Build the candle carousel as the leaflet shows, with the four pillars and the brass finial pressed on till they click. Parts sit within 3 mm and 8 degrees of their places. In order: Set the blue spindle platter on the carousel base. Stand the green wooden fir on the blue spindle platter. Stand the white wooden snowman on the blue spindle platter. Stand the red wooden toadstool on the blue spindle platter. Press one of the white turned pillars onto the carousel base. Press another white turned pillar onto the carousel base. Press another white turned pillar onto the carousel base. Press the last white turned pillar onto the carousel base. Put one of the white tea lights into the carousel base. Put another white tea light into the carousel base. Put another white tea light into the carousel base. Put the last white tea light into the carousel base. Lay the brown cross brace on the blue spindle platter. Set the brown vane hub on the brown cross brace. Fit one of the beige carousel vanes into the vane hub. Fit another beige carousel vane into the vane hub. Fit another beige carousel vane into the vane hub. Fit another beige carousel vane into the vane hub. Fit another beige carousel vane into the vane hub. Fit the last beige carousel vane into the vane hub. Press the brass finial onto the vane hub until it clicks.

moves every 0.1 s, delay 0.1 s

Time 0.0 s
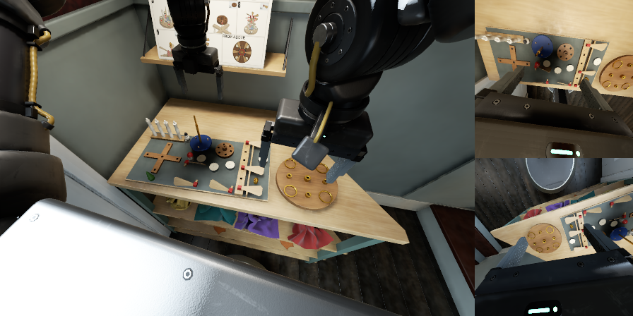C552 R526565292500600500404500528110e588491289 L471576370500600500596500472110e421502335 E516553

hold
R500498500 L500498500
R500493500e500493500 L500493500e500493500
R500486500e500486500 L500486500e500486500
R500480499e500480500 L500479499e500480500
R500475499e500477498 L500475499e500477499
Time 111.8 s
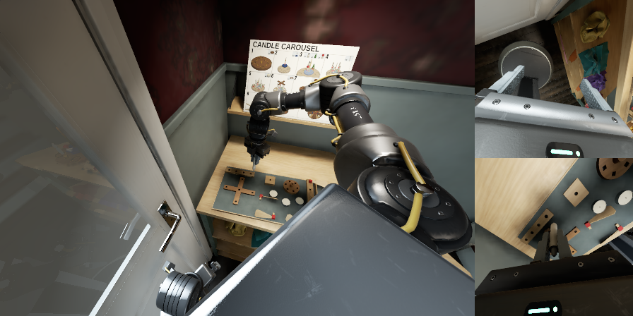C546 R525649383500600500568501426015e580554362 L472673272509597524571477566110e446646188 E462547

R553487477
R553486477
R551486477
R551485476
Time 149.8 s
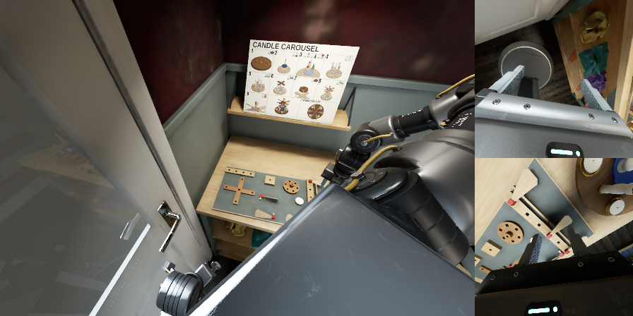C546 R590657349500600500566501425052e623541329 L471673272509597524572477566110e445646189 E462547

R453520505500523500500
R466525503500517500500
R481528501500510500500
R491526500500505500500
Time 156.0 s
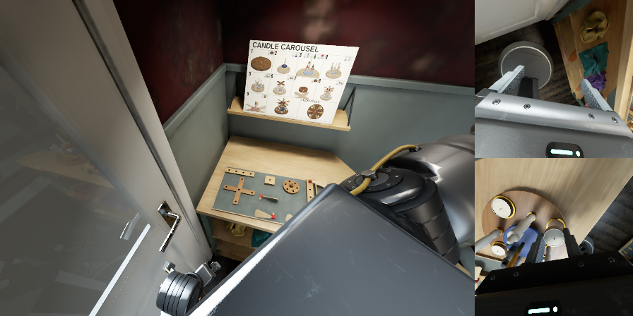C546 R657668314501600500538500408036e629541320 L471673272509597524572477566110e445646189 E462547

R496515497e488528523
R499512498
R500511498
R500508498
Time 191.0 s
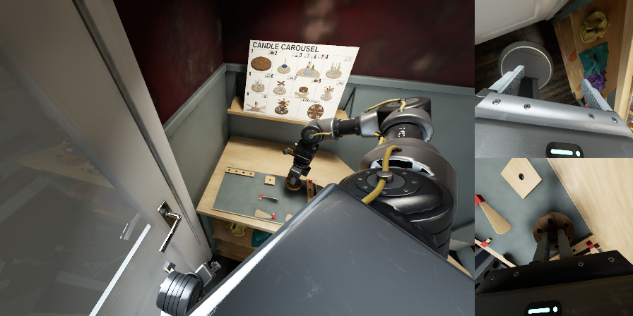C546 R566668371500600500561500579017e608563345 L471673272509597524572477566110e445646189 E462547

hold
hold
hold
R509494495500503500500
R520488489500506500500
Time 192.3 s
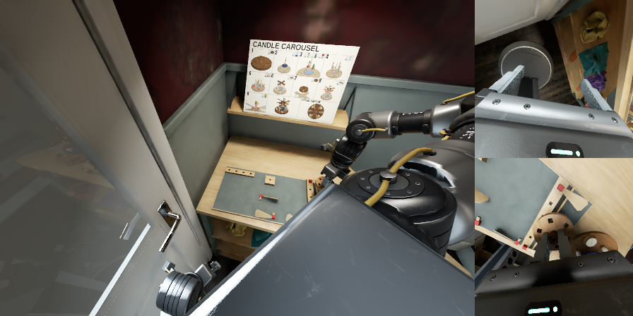C546 R597651355500600500584500554017e630544319 L472673272509597524572477566110e446646189 E462547

R547473473500515500500
R547474473500515500500
R546474474500515500500e509479454
R547474475500516500500
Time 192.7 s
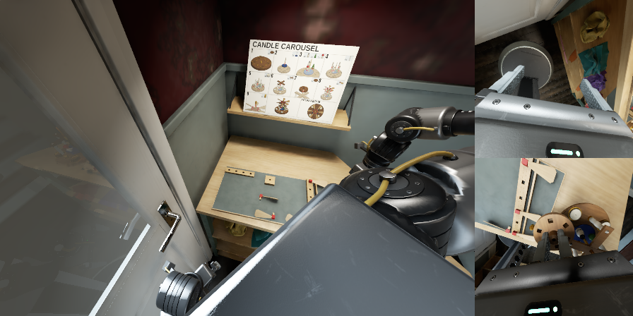C546 R619639343500600500595500532017e637531295 L471673272509597524572477566110e445646189 E462547

R548474476500516500500
R546476478500515500500
R538484482500513499500
R530494486499510499500
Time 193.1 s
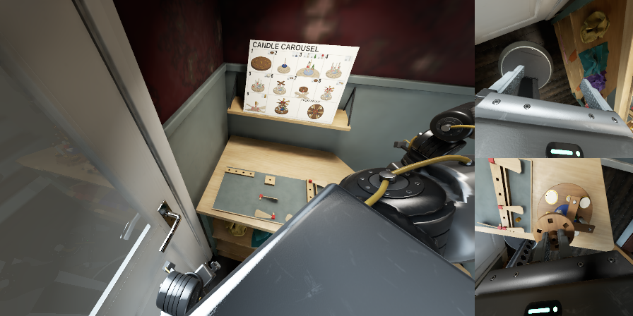C546 R636630335499600500599501513017e637525284 L471673272509597524572477566110e445646189 E462547

R517504492e502505494
R507509497500502500500e503509497
R501509500
R500505499
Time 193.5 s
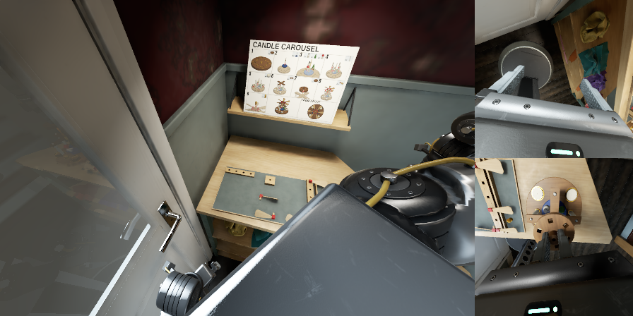C546 R644631331500600500600500503017e638526280 L471673272509597524572477566110e445646189 E462547

hold
R499500500
hold
hold
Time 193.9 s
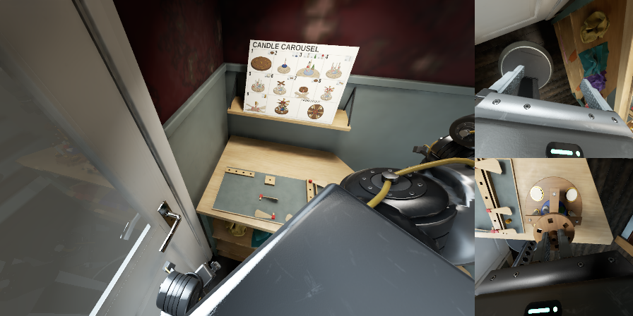C546 R645631331500600500600500503017e638527280 L472673272509597524572477566110e445646189 E462547

hold
R499500499
R498501498500501500500
R498502499
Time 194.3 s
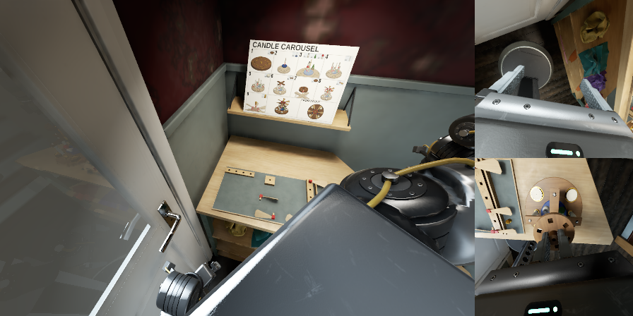C546 R644632331500600500600500503017e638527280 L471673272509597524572477566110e445646189 E462547

R499504499
R500505500
R500505500
R500505500
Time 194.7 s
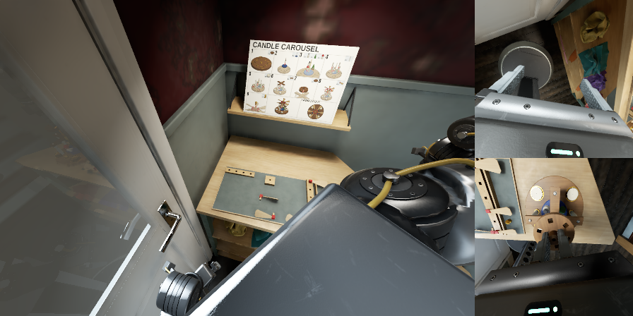C546 R644633330500600500600500502017e639528281 L471673272509597524572477566110e445646189 E462547

R500505499
R500504499
R500503500
R500502500
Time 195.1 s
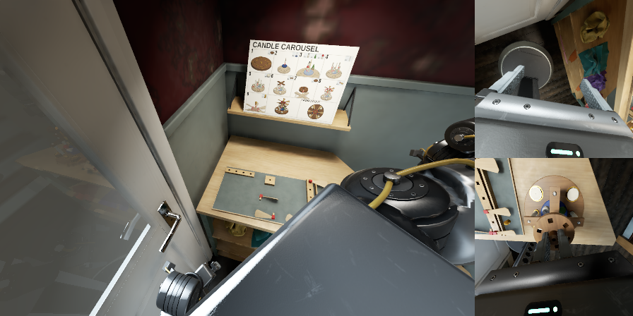C546 R644635330500600500600500502017e639529281 L471673272509597524572477566110e445646189 E462547

hold
hold
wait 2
R500506500
R500513501
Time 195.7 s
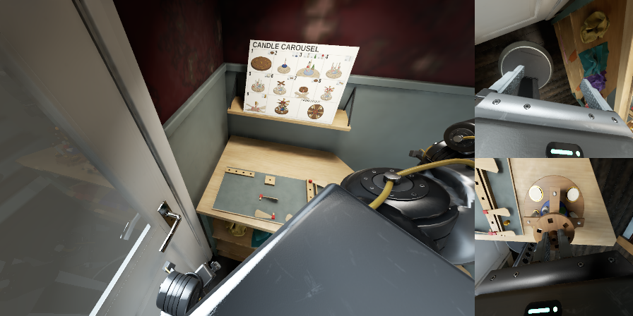C546 R644636330500600500600500502017e639529281 L471673272509597524572477566110e445646189 E462547

R500517501
R499516501
R499513500
R500509499
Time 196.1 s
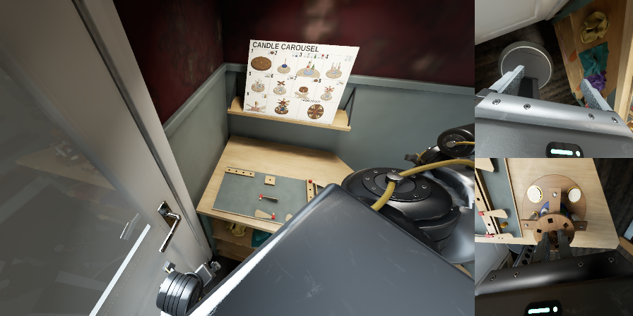C546 R644643331500600500600500502017e639533284 L471673272509597524572477566110e445646188 E462547

R500504499
hold
hold
hold
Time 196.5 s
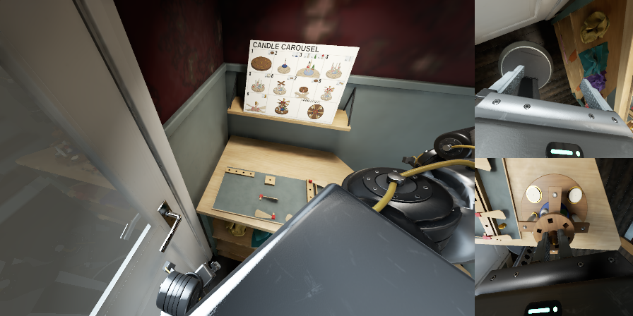C546 R644644331500600500600500502017e640534284 L472673272509597524572477566110e445646189 E462547

R500501500500500500514
R500501500500500500510
hold
hold
R500498500
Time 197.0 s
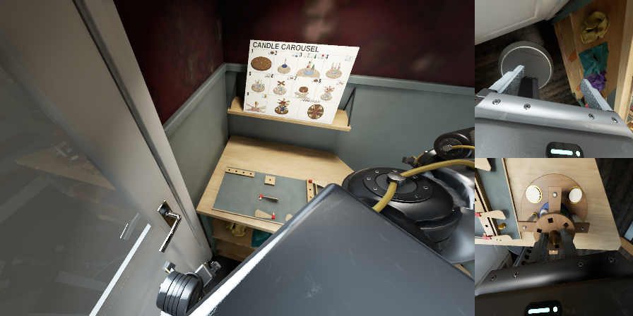C546 R644644331500600500600500502027e640534284 L471673272509597524572477566110e445646189 E462547

R500489500
R498477500
R492463501499501500500e496480493
R483459502497502500500e495479497
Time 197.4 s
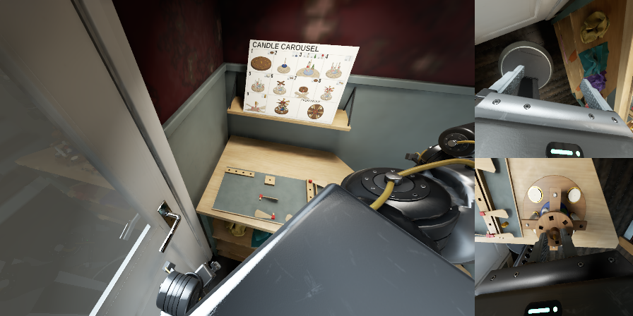C546 R644638330500600500600500502027e639531283 L471673272509597524572477566110e445646188 E462547

R467477506494503501500
R452501510492505502540
R445517513491506502540
R444520513491506501540
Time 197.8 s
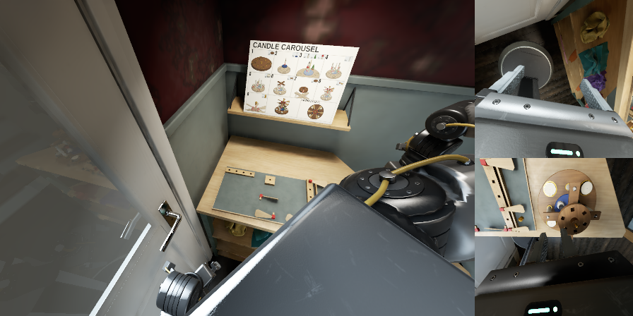C546 R626633334498600491600502495039e637528292 L472673272509597524572477566110e445646189 E462547

R445520513491505501540
R445519513491505501540e489527550
R445519513491506501535e485530551
R447519514491506501500e482530549
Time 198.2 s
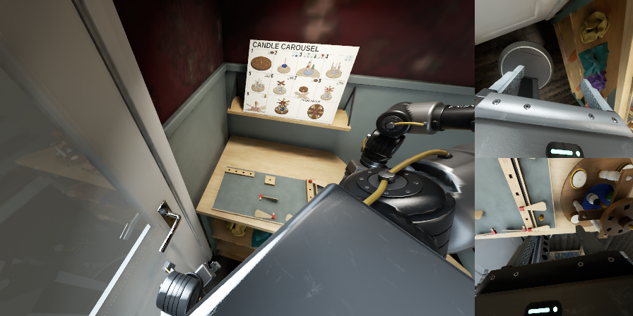C546 R604641339496598478599502487097e633538312 L472673272509597524572477566110e445646189 E462547

R447520513491506500500
R445520512491505500500
R444519510491505500500
R444517511491505500500
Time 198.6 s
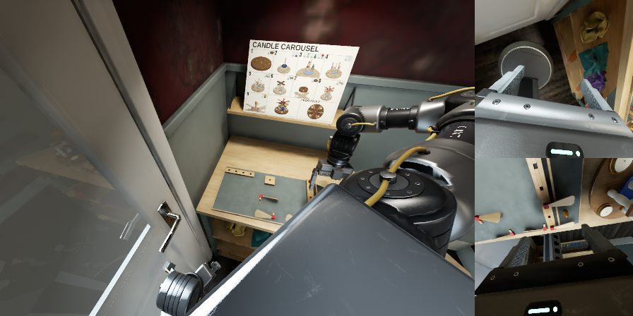C546 R582649344493594466598500479103e622550331 L471673272509597524572477566110e445646188 E462547

R444517511491506500500
R444518512492506500500
R445519513491505499500
R445518514491505499500
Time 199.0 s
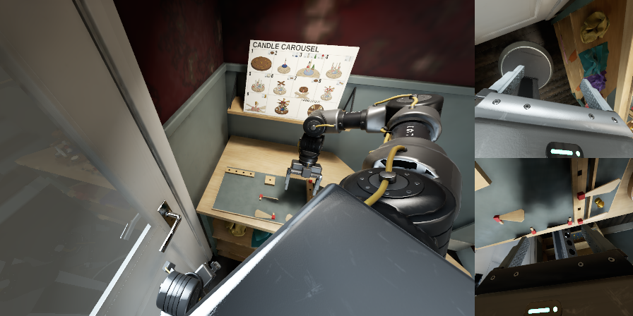C546 R559656349491589455596496472103e605563347 L471673272509597524572477566110e445646189 E462547

R444518514491505499500e447525530
R445518513492505499500e444517529
R459520510494503499500e452511521
R476521506497502500500e468511512
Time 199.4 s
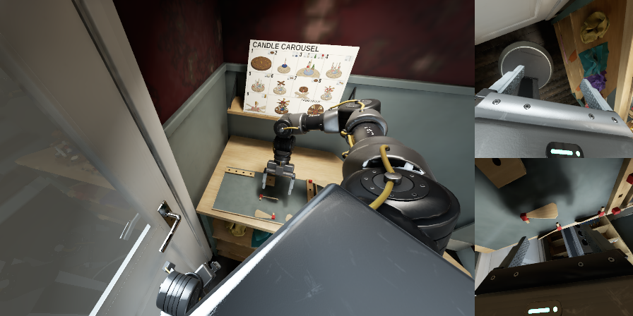C546 R538664354489583445594490467103e584571358 L472673272509597524572477566110e446646189 E462547

R490518501499501500500
R498512499
R501505499
hold
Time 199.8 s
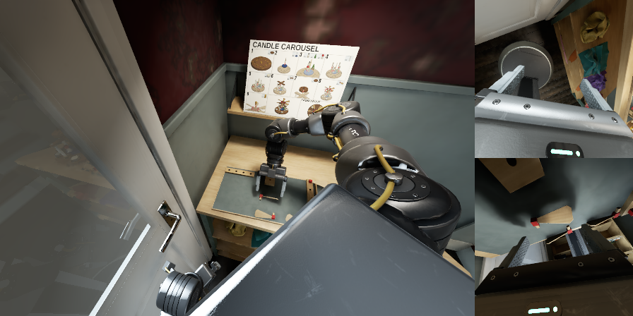C546 R535670354489582445594490466103e578574360 L471673272509597524572477566110e445646189 E462547

R500500500
hold
hold
R501491500
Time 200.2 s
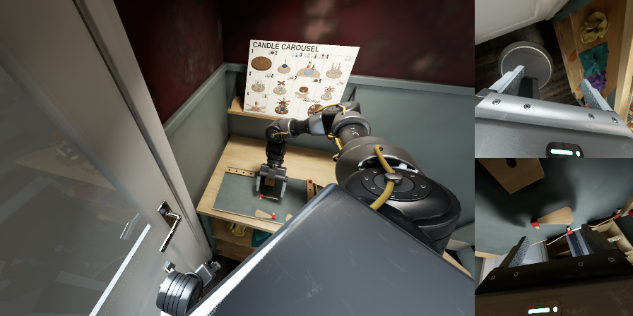C546 R535670354489583445594490466103e579574360 L472673272509597524572477566110e445646189 E462547

R501483500499500500500
R501483501496501500500
R502490502494502499500e493495503
R502503502495503499500e489499505
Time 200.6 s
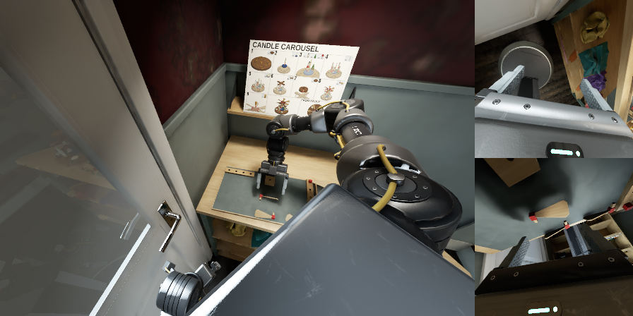C546 R536664355488580441593488465103e579571360 L471673272509597524572477566110e445646189 E462547

R502512502496502500500
R501513501
R501508501
R500504499
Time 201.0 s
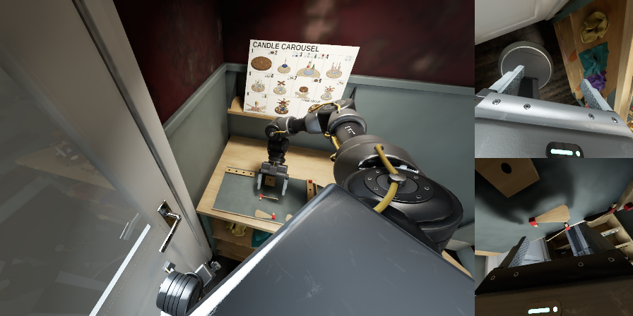C546 R537668355487578439592487464103e575573361 L471673272509597524572477566110e445646188 E462547

hold
R500500500
hold
hold
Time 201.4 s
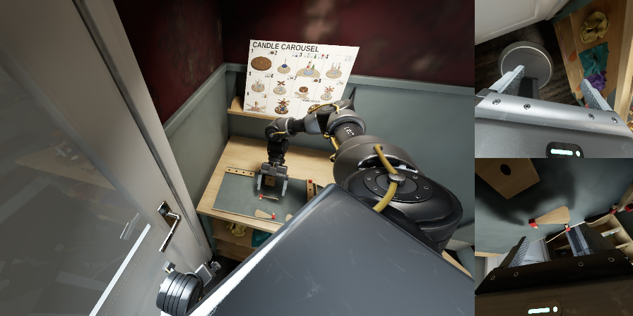C546 R537669355487578439592487464103e575574361 L471673272509597524572477566110e445646189 E462547

R499506497494500501500
R498513494489500503500e471512505
R497519495491500503500
R498520499496500501500
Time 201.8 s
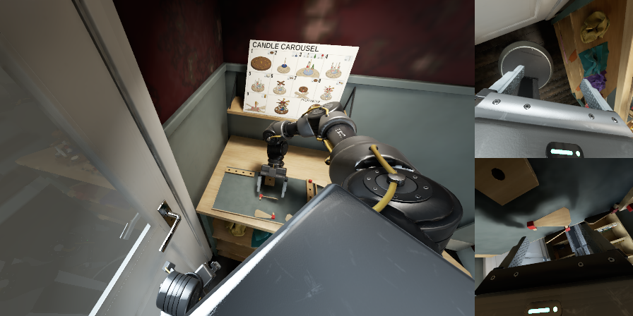C546 R536673354485571431593486465103e567577362 L471673272509597524572477566110e445646189 E462547

R499518499
R500511499
R500505499500500500500
R500501500
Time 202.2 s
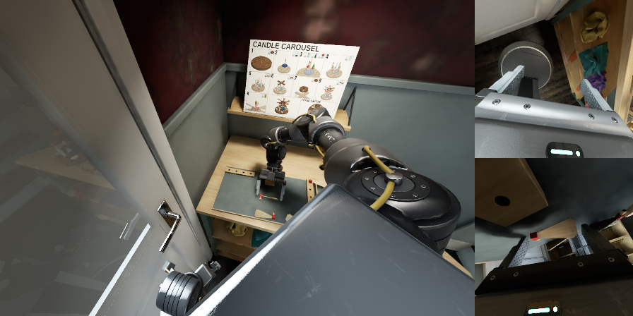C546 R536678354485570430593485466103e562581362 L471673272509597524572477566110e445646189 E462547

hold
R500500501500500500497
R500500500
hold
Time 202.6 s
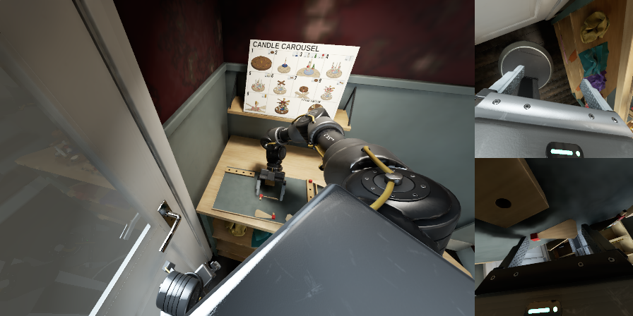C546 R536678354485570430593485466103e562582362 L472673272509597524572477566110e445646189 E462547

hold
R500500500500500500497
hold
R500500500500500500497
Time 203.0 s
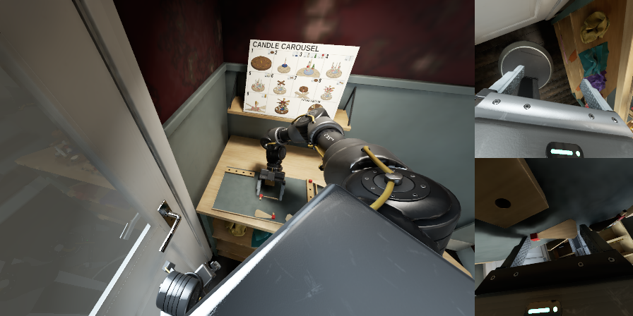C546 R536678354485570430593485466097e562582362 L471673272509597524572477566110e445646189 E462547

hold
R500499500500500500497
hold
R500500500500500500497
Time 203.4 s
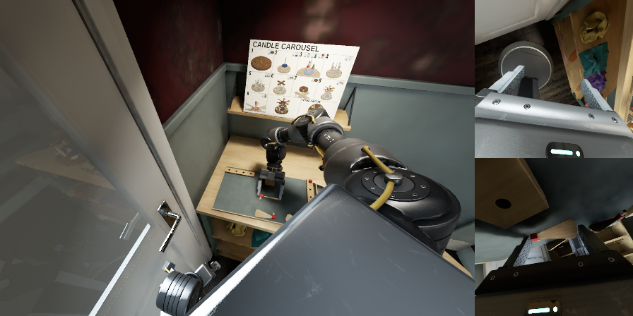C546 R536678354485570430593485466091e562582362 L471673272509597524572477566110e445646189 E462547

hold
R500500499500500500497
hold
R500499500
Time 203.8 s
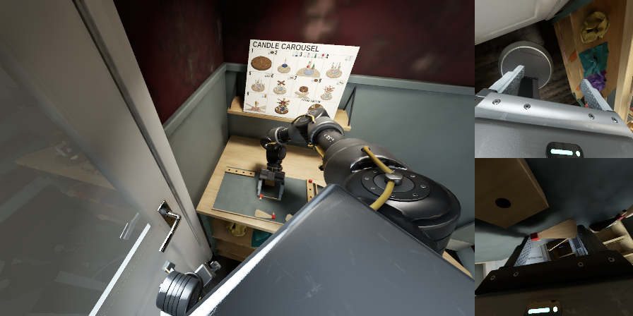C546 R536678354485570430593485466089e562582362 L471673272509597524572477566110e445646189 E462547

R500494500
R500488500
R500482499
R500481499
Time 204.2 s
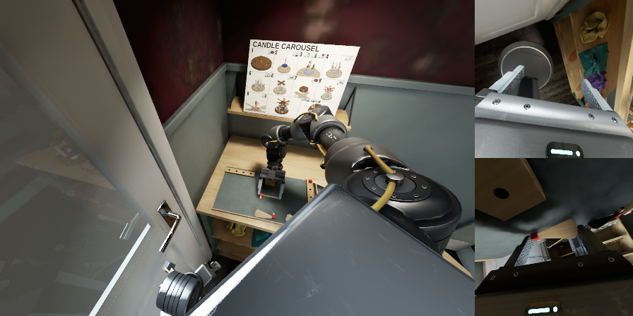C546 R536675354485570430593485465089e564580362 L472673272509597524572477566110e445646189 E462547

R500485499
R499490500
hold
hold
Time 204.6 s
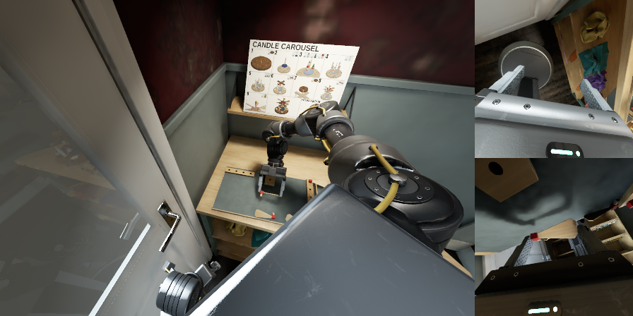C546 R536669354485570430593485465089e568576362 L471673272509597524572477566110e445646189 E462547

hold
R504490499501499501500
R510481499503499503500
R526478498509496507500e549472490
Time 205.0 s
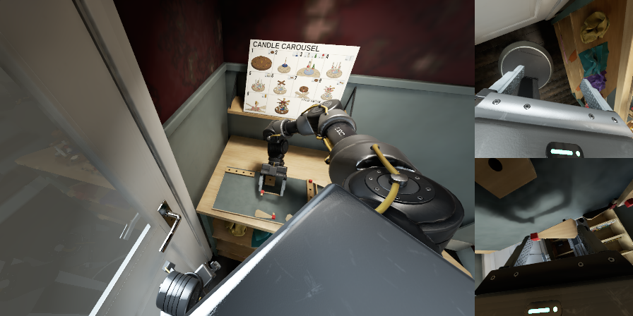C546 R537667354485570431593487466089e569575362 L472673272509597524572477566110e446646189 E462547

R541482496515494511500
R550485494518492513500
R552487494519491513500
R552486494519491512500
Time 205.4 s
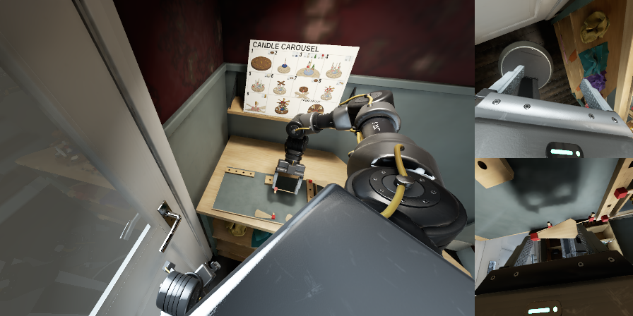C546 R556660352478582447597510476089e600561351 L471673272509597524572477566110e445646189 E462547

R551485494519491512500
R551484493520490511500
R553484493521490510500
R552485493520490509500
